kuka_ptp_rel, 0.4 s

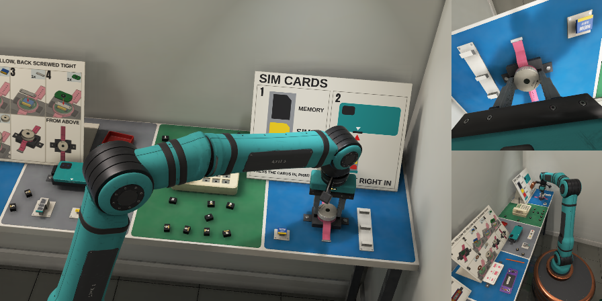R joints 35 14 94 0 72 -57, 653 -419 41, 0 -1 -100, -37 93 -1, 49. Camera -457 -722 1312, 63 35 -69, 50 -87 2

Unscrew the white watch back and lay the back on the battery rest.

PTP_REL {A1 0.01, A2 -0.03, A3 -0.40, A4 0.00, A5 0.43, A6 -0.02}
GRIP(39.1)
